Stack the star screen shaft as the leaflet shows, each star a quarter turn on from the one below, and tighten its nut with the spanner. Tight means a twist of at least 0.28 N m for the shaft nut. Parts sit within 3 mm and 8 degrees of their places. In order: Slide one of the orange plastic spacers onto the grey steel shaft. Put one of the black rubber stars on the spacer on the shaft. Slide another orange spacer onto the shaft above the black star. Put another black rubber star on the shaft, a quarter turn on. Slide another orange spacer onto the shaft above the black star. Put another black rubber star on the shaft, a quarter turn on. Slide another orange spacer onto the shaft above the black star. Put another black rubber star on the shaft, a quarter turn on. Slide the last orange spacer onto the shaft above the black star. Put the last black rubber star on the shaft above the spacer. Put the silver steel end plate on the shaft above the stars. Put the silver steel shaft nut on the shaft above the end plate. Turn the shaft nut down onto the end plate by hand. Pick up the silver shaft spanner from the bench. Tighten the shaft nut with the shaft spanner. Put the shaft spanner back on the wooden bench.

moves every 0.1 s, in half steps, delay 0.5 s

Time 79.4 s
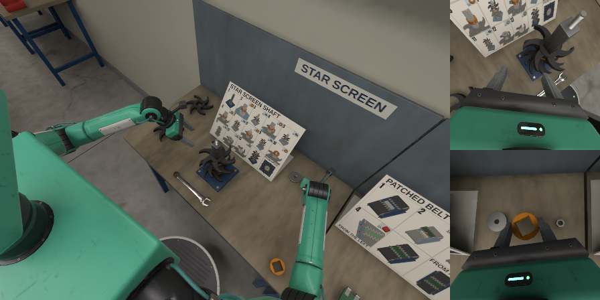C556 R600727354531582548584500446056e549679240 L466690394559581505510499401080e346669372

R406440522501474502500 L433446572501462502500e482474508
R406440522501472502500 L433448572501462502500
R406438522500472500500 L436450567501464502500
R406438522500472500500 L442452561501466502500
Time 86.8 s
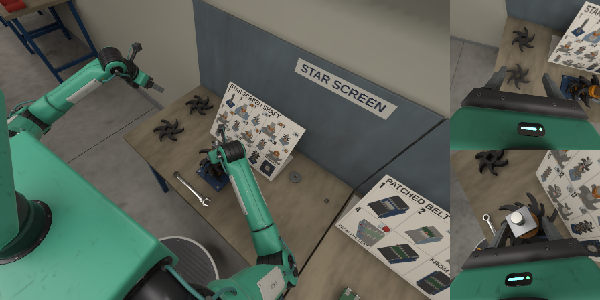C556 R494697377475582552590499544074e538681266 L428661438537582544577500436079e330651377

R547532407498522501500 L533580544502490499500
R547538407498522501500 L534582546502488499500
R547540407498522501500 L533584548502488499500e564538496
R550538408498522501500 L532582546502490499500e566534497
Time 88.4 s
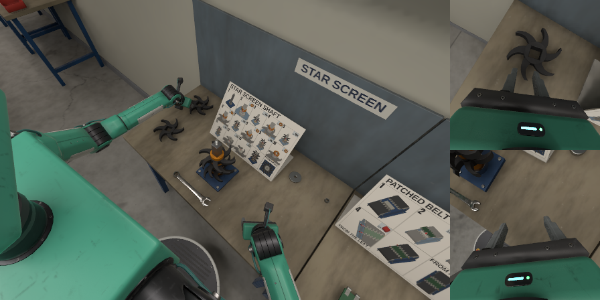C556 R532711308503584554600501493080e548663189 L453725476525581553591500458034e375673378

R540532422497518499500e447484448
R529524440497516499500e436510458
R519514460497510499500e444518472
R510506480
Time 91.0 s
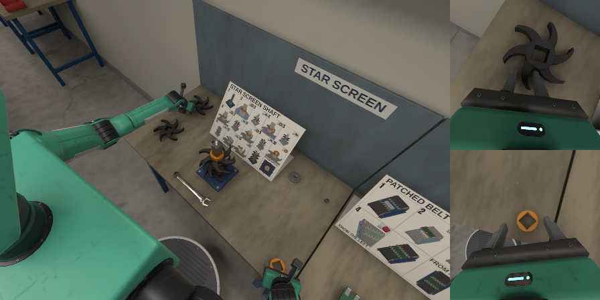C556 R551727273518586548593500464080e533644160 L455737480525581554591500458034e383671380

hold
hold
hold
L497478499499502498500
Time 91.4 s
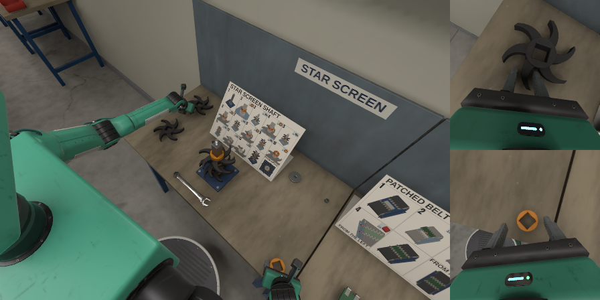C556 R551727273518586548593500464080e533644160 L455738480525581554591500458030e383671380

L499454496499504498500
L499428485502514499500
L498414469502524499500
L496408457501532497500
L498410450499536498500
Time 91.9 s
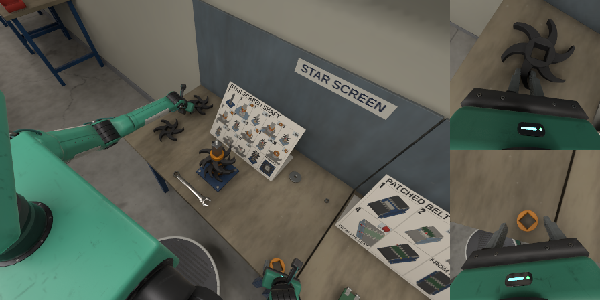C556 R551727273518586548593500464080e533644160 L455738480525581553591500458020e383671380

L500416448499538498500
L501416445500540500500
L500418443500538500500
L502418442499538498500
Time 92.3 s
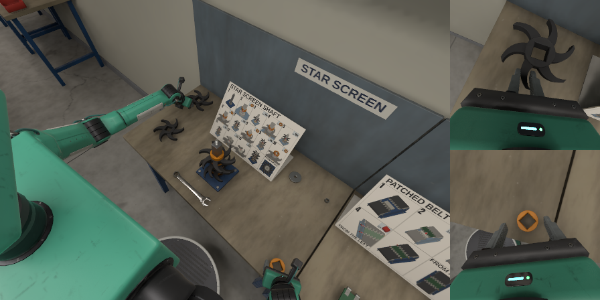C556 R551727273518586548593500464080e533644160 L455723475531581550585500447020e374670381

L506422441499538498500
L509426438501538497500
L516430434501540497500
L519434431499540498500
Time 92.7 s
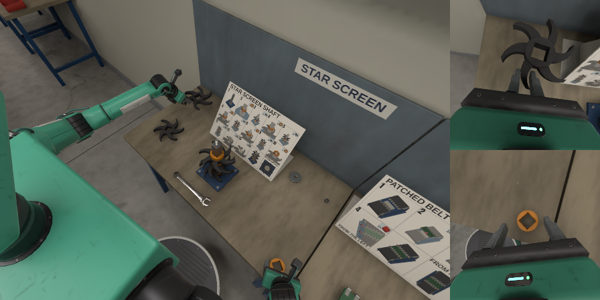C556 R551727273518586548593500464080e533644160 L455706464543581540567501426020e360664383

L523438429499540498500
L527444428499538498500
L532448424499538498500
L537452420499538498500
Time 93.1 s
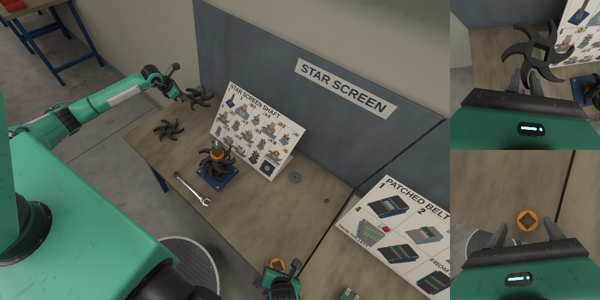C556 R551726273518586548593500464080e533644160 L456691451553581527545501411020e351658385

L541456419499538498500
L543458419499538498500e537504511
L544458416499540498500
L544462416499538498500
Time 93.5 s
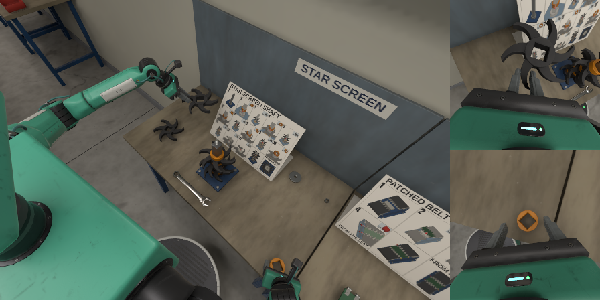C556 R551726273518586548593500464080e533644160 L462679436558581511518500402020e349654387

L542462417499538498500
L542462417499538498500
L540462417499538498500
L539468420499538498500
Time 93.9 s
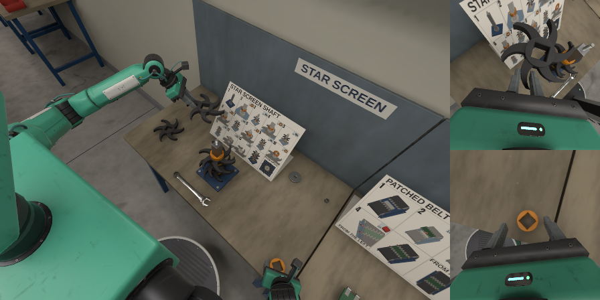C556 R551727273518586548593500464080e533644160 L471670420559581494490500401020e354653390

L531498435498532501500
L521530455498522501500
L508542479499512498500
L499534492499506498500
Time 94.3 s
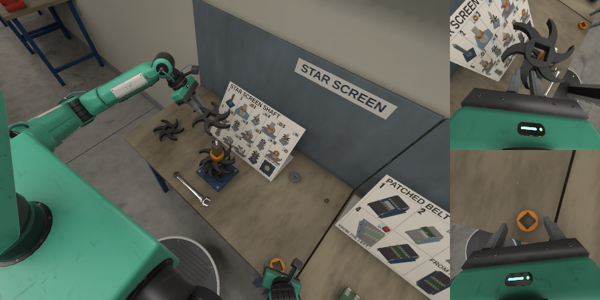C556 R551726273518586548593500464080e533644160 L480663402555581478462500407020e364653393

L495522497
L497512499
hold
hold
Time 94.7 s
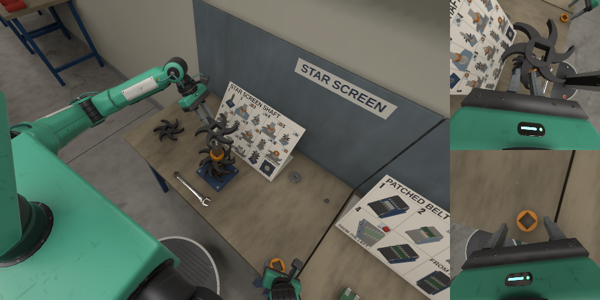C556 R551727273518586548593500464080e533644160 L487665390549581467444500417020e374654393

hold
hold
hold
hold
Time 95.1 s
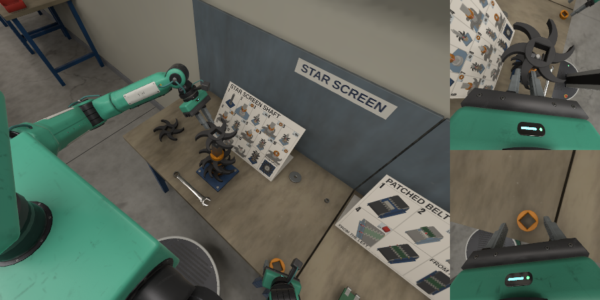C556 R551727273518586548593500464080e533644160 L487670390548581466443500418020e374656392

L496510495
L496522489500500500500
L497534490
L497536497500500500500e499520485
L497530499
L497518499
L497510499
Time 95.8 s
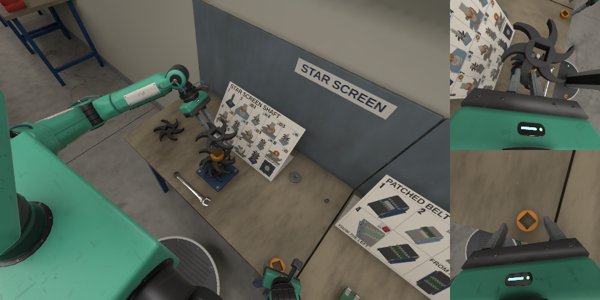C556 R551727273518586548593500464080e533644160 L487671390548581466443500418020e373656392

L497508499
L496504501
L496502501
L496500499
